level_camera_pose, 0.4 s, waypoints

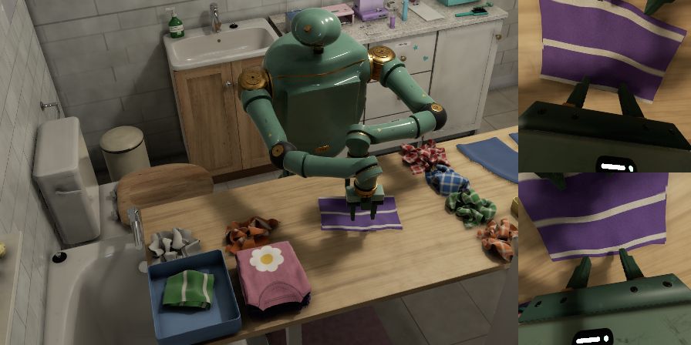R 247 1184 1259, 1 99 12, 100 -1 0, 52. L 248 1187 1379, 0 99 -12, -100 1 1, 52. Base. Camera 1243, -4 62 79, 100 7 0
R562796565501599512600499500052 L562797595500599488400501501052 B500500500

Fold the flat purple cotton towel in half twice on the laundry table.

R562806565501599512600500497052 L563807594500599485400500502052
